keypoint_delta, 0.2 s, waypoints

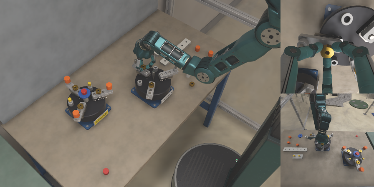R 26 1078 987, 0 100 0, 48 0 -88, 22, tips 0 -19 152, 16 9 152, -18 10 152. Camera 1221, 1 80 60, 100 -1 0

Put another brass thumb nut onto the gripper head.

R501501500507500487493500513t500513494i482492490m516492492
